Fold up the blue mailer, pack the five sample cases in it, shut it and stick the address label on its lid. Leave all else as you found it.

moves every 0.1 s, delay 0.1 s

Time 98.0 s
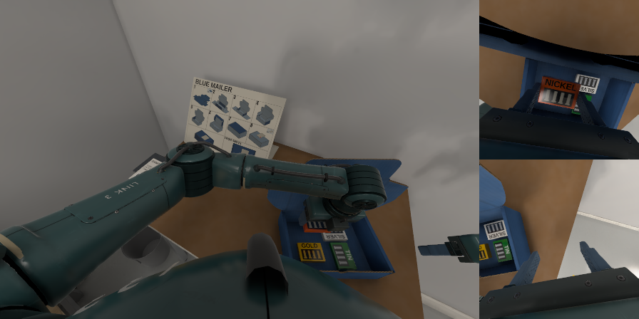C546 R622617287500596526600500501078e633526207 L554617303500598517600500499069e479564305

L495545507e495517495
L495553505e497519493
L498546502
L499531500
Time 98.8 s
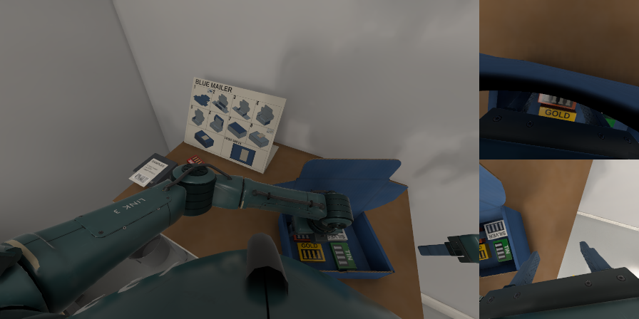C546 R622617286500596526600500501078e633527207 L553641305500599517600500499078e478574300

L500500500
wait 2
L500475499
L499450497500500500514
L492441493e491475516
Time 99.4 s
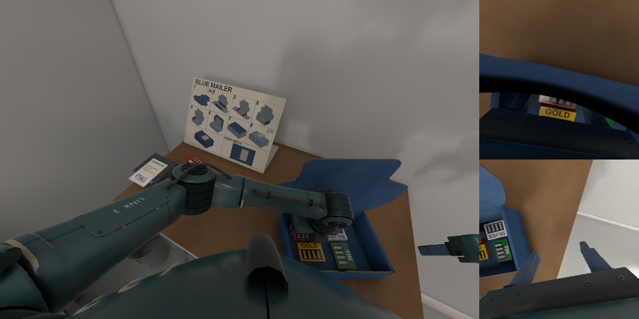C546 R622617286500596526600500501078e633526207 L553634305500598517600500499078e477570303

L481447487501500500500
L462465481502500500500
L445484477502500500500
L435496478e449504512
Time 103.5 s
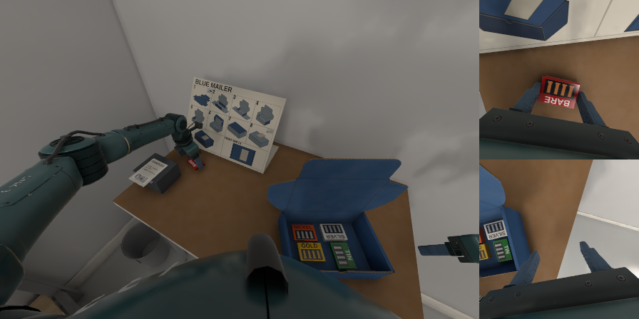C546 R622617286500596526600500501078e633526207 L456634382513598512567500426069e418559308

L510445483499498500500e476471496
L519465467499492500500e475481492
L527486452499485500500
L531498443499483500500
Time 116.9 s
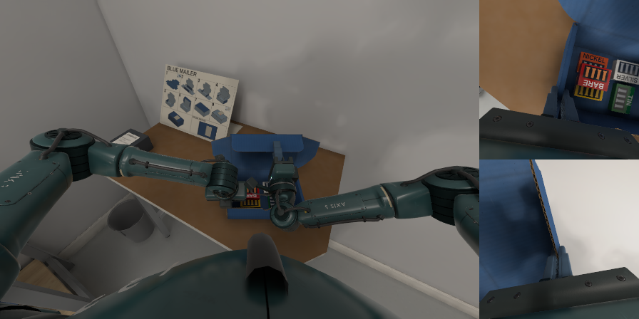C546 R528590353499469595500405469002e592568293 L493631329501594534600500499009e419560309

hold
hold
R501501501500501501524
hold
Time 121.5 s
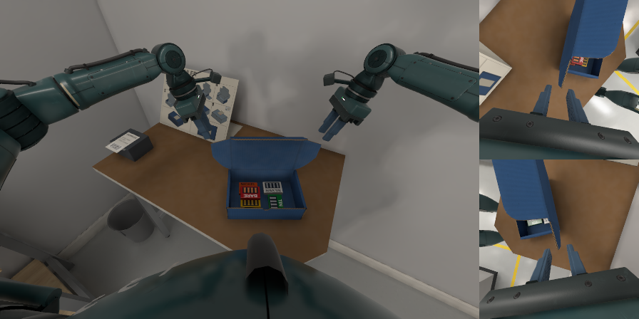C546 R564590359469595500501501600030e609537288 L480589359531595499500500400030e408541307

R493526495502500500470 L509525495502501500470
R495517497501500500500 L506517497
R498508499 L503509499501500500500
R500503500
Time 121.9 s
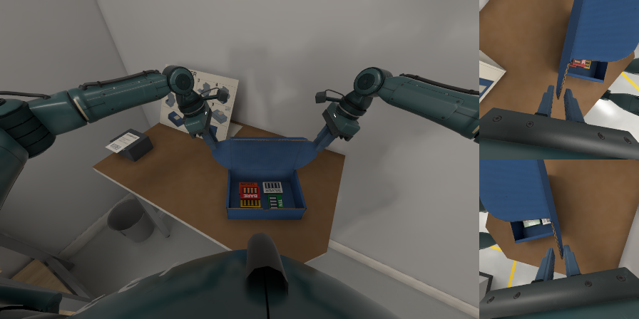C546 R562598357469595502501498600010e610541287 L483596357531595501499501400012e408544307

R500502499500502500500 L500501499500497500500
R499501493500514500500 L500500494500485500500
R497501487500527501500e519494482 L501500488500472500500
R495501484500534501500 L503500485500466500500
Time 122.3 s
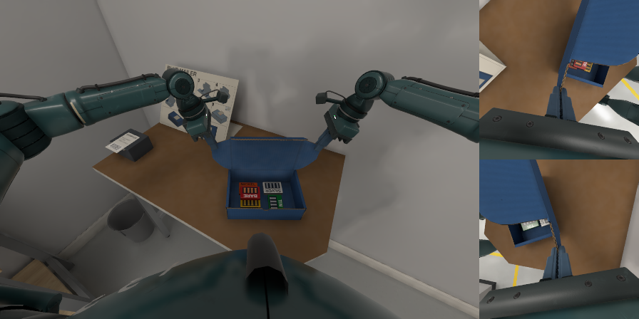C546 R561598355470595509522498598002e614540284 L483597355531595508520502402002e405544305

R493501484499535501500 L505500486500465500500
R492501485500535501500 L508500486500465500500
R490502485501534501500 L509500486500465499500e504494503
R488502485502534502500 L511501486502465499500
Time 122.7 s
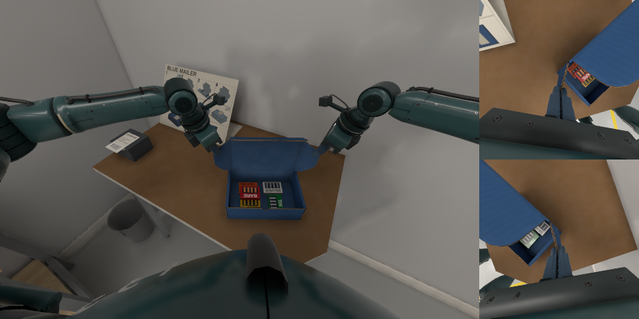C546 R558598348478594525568497573002e620537277 L486597348524594525566503425002e403542304

R487503486503534502500e501496499 L513501487503465499500
R486503488503533503500e498497503 L514502488503466498500
R486504489504532503500e495499507 L514503489504467497500
R486505489506531504500 L514504489505469496500
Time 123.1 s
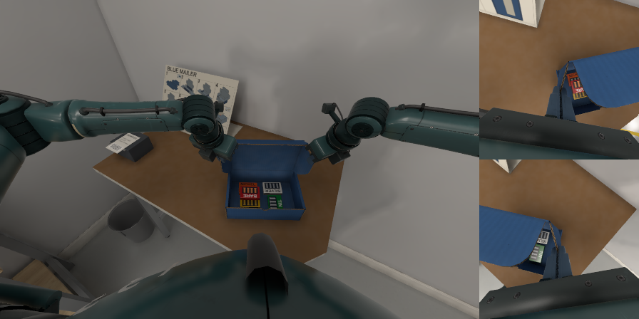C546 R553600343491591540595496531002e619537278 L491598343510591540594504467002e411543308

R486507489508529505500 L514505489507471495500
R487510487511525505500 L512508487512475495500
R490513485516520505500 L510512484516479495500
R494518483520512503500 L506516482521489497500
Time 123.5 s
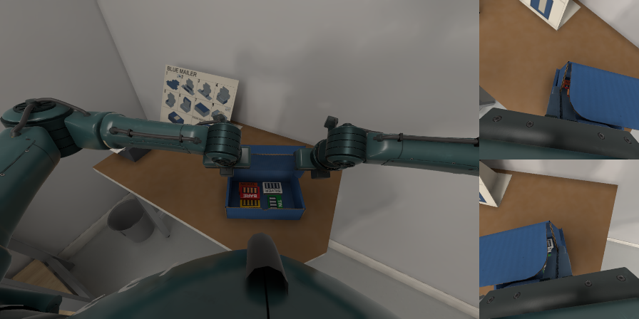C546 R548603338503581558600502492002e616543281 L496602338498582558600498506002e422549312

R498522481524504501500e501531494 L503520481524497499500
R500525482525500500500e502534491 L501524482526501500500
R501527484526498498500e498538491 L500526484526502501500
R501527487524497497500e494537492 L499526487525503503500
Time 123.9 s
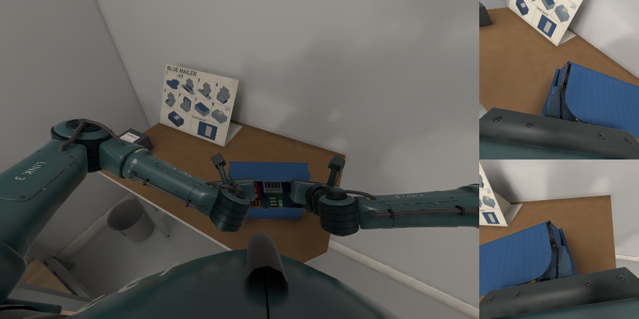C546 R548612331504552585599506492002e616558278 L496611331498553585600494506002e430560312

R502526489522496495500e493532493 L498524489523504505500
R501518493514497496500 L499516493515503504500e514520495
L500506497e504510497
Le500502499
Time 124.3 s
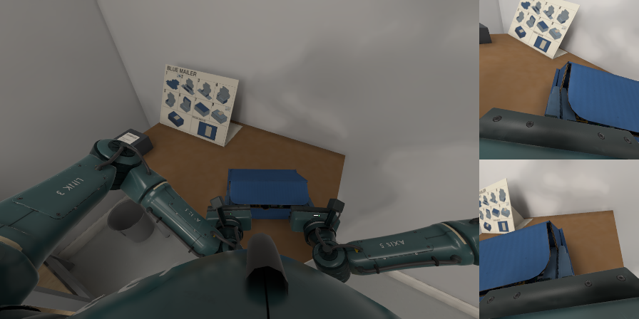C546 R548619328502531595600504497002e614567276 L496618327500532595600496502002e437568310

hold
R500502499499500499514
R499502498
R499501496
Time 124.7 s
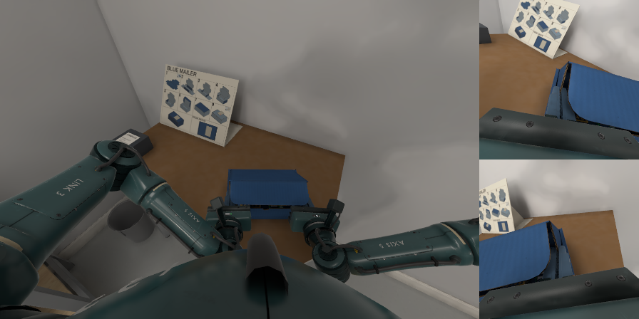C546 R548620327502532595600503497012e614567276 L496618327500533594600496501002e436568310

R504496488499497498500
R511491478498493497500
R518492481496485494500e536475462
R523496491493475491500
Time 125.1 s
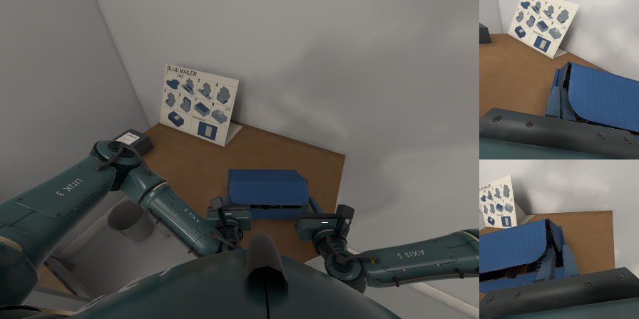C546 R552617321493536593600499508016e623562267 L496618327500533594600496501002e436568310

R525498497492470489500
R525498497491470489500
R526498497491470489500
R520497498491475490540
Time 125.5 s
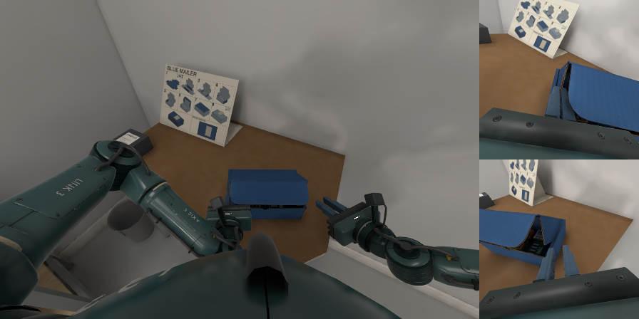C546 R564616319462551577585487551016e636544243 L496618327500533594600496501002e436568311

R508495499492485492540
R499494502493492493540e499483507 Le501501500
R498496503493494492540e498486511
R499496502492495492500e498487510
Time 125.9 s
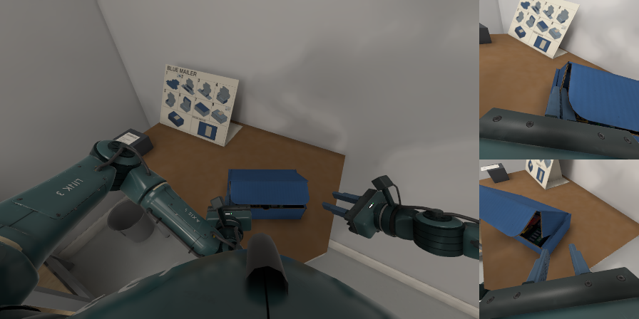C546 R566614320457563564574484566047e636537242 L496618327500533594600496501002e436568310

R499495501492495493500e497489510 L500501501501500501500
R499496501492495493500e497488511
R498495502491494491500e496485515
R495491504487492487500e489472530
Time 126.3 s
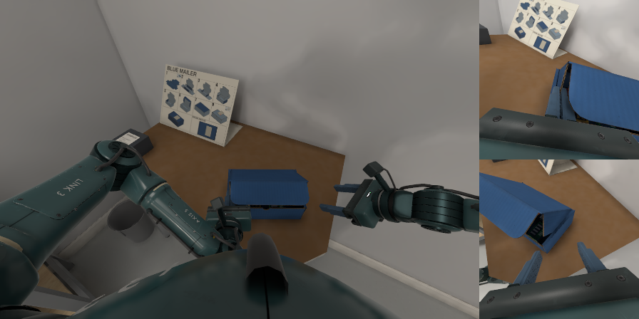C546 R565611320461575553567484573069e634531248 L496618327500532595600497501002e436568311

R492486506484490483500e481464541
R491484507482489480500e475466545
R486481507478487477500e466475553
R477479508475483476500e456485562
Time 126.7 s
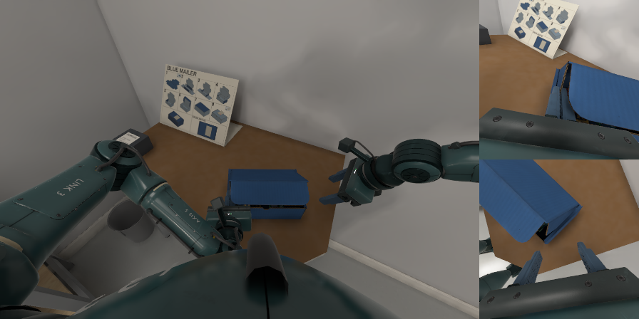C546 R561604324480595525549488586069e624518267 L496618327500532595600497501002e436568311

R457485508477478482500e448493564
R441493507481474490500e441500560 L500500501500500500500
R434498507484474495500e435505553
R438499506486476496500e436510543
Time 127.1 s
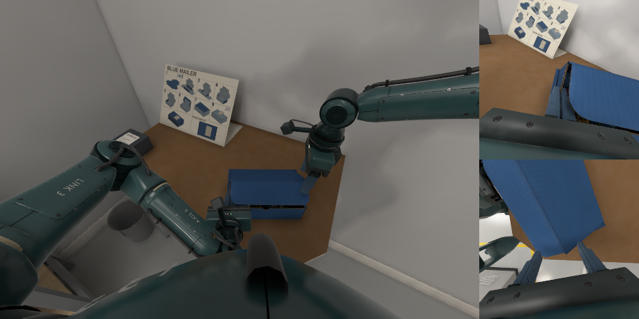C546 R538600327496600492514509599069e598517292 L496618327500533595600497501002e436568311

R461501503491485498500e459509524
R486502501
hold
hold
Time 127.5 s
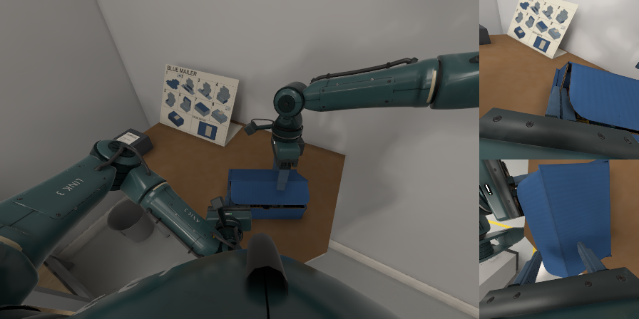C546 R528600327500599483501517599069e587519298 L496618328500533595600497501002e436568311

hold
hold
hold
R502512500500499500500
R503522500
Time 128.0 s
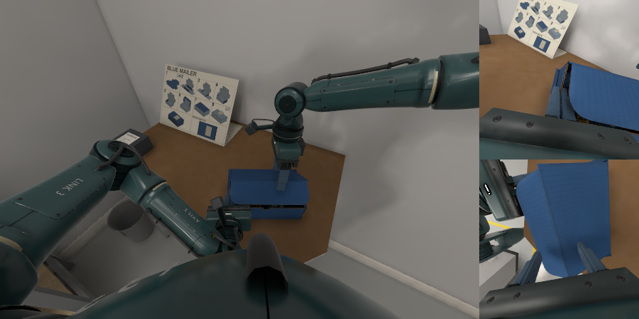C546 R528602327500599484501516599069e588520299 L496618328500533595600497501002e436568311

R502520499501499500500
R500510499502500500500 L501500501500500500512
R500504499502500500500 L502500501500499500500
R500502500502500500500 L503499500
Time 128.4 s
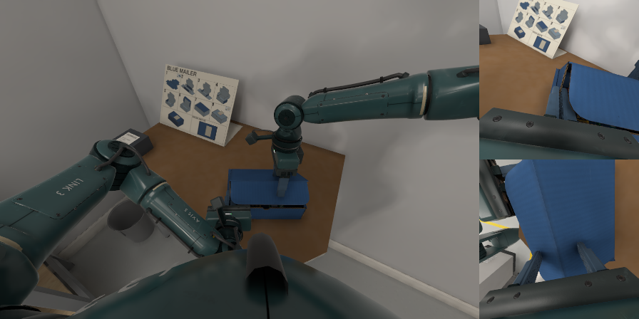C546 R529607327500599486500514599069e588523299 L496618328500533595600497501012e437568311

R500502500503500500500 L503497494
R500502500503500500500 L502495486e501509496
R500502500503500500497 L503495481e483536480
R500504502508500500500 L493495485e465545469
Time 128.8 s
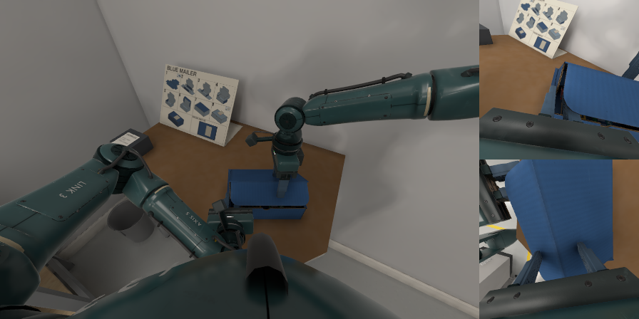C546 R528607327500599489500511599068e589522298 L497616323500533594600497501014e435575307

R500507503516500499492 L478496491500500501500e459530472
R501510504523501499500e501484495 L470495496e459513478
R502513504526500499491e500488496 L470496497501500500516e460507478
R501510504526500500500e501497499 L467497503499503507500e456498479
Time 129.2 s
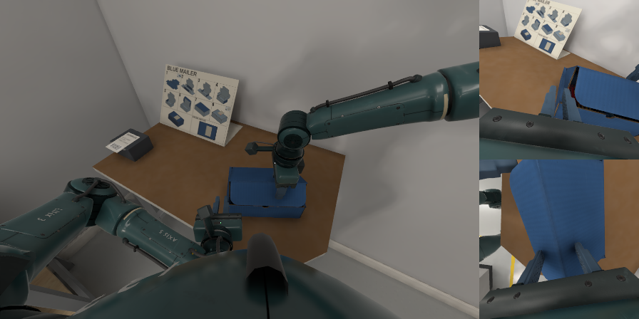C546 R529611328501598519501481598053e589517297 L487614320499533595600497502016e418584296

R501510503526500500491e505513502 L462495514498508519500e451480486
R501511502523500500500e505523504 L455493524497510525500e449463491
R500513500519500500497 L449493529497509524500e448452489
R500515498516500499500 L450493527499510522500e451452482
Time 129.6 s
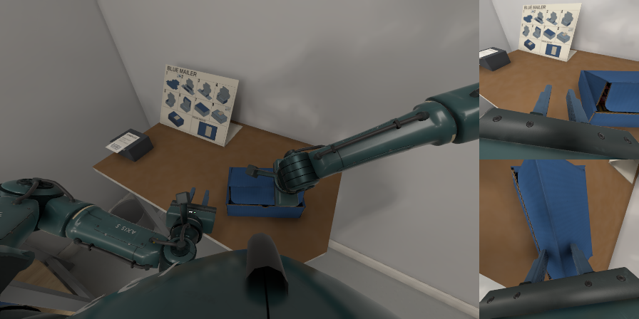C546 R528615328500587550501450587042e590524298 L468612329500536593595528489030e396570290

R500516497513500499516e498527506 L455494523501513522500e459458475
R500514495502500500500e503519502 L458494522503515522500e462462468
R501510491487500500527 L457494523505516522500e464466460
R501509489479500500500 L452494524506517521500e468468454
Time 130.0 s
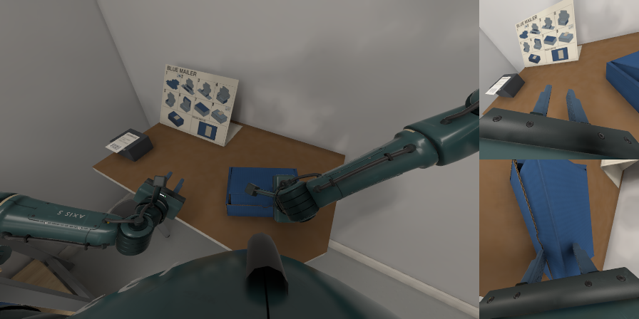C546 R528621325500585552500448585061e590530299 L448609339509533594576559472030e379553276

R500511488479500500500 L448495525506517520500
R500514491484500500500 L447495526506517520500
R499518494490500500500 L447495526506517520500
R499516496495500500500 L452495523505516518500
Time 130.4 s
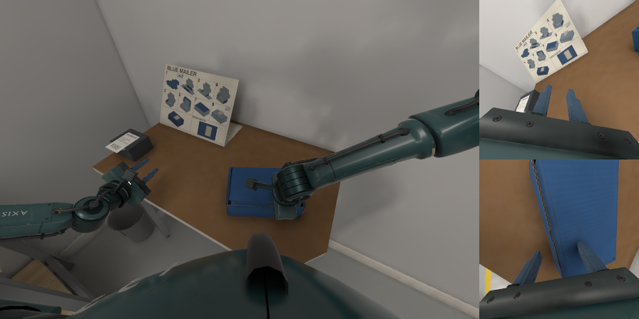C546 R529626321501595531501469595070e590530299 L426607350523528593546581464030e370544257

R500511498 L459496519503513516500
R501507500 L464497517503511514500
R501506500 L467497516504511512500
L469498515503510512500
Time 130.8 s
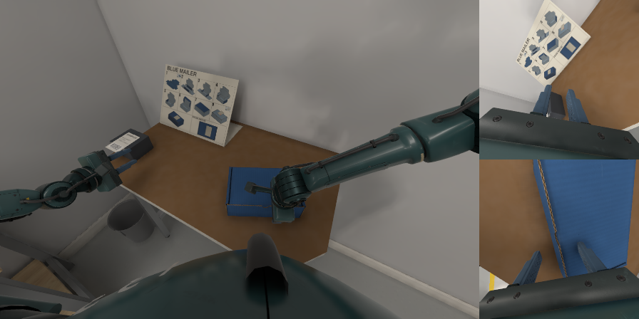C546 R528629321500595530500470595070e589532300 L409605358534529590521590463030e369543253

R501504500499500500500 L470498514503509512500
L470498515503510512500
L465498518504512513500
Re500502499 L459498520504514516500e506498524
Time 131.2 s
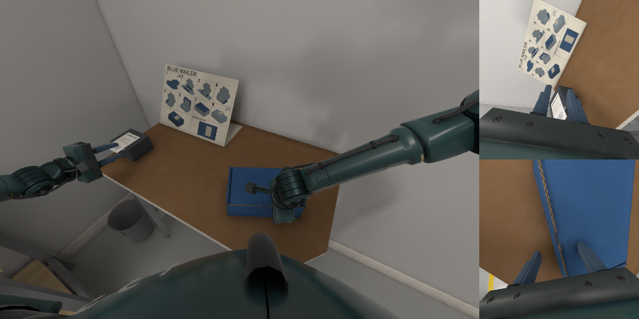C546 R528629321500595531500469595070e589533300 L394604365541531586498594467030e370543256

L467500515503511513500
L485501507
L497504501
hold
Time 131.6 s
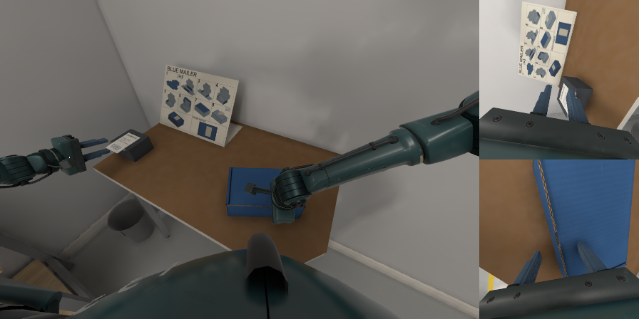C546 R528630321500595531500469595070e590533300 L386605369545534582484594470030e371543262

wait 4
L500500501
hold
hold
R501501500 L500501501
R504489499
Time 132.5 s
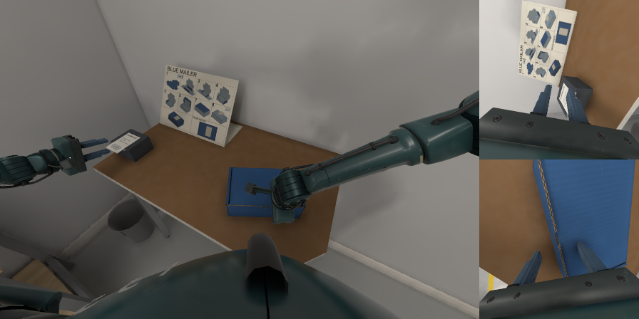C546 R528630321500595531500469595070e590533300 L386605369545534583484594470030e371543262

R510476500498500500460
R524473505495500500460e528482483 L500499500
R539480510492500500460e538491476
R547485514491500500460
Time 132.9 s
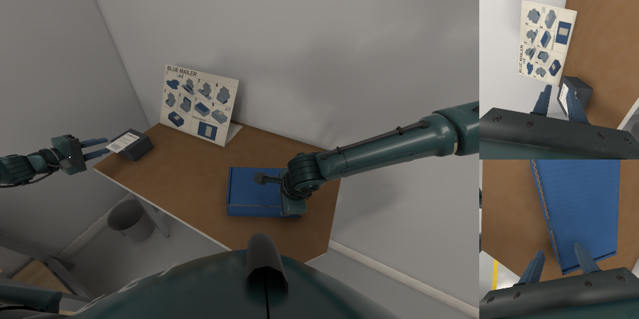C546 R541619324500598522500478598044e601526293 L386604369545534583484594470030e371543262

R549486515491500500465
R549486516492500500500e531500474
R549487515492500500500e527506476
R549487515491500500500e521505480
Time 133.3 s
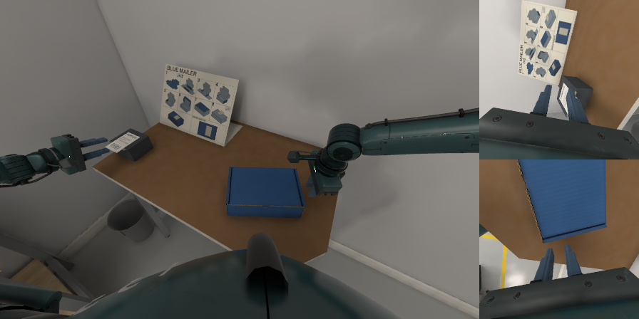C546 R560614330500599511501489599013e614526282 L385604369545534583484594470030e371543262

R546488514491500500500e513502486
R529492508
hold
hold
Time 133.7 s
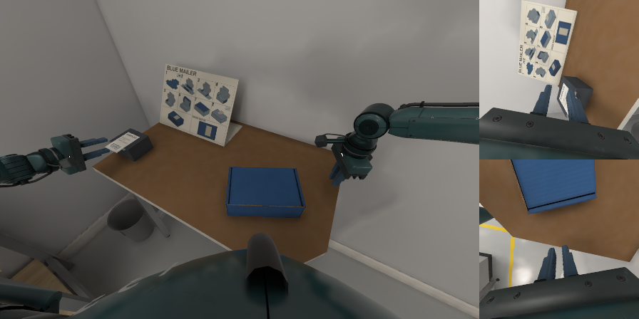C546 R572610333499600503501497600013e618527278 L386604369545534583484594470030e371543262

hold
hold
hold
B501502500
B503508500
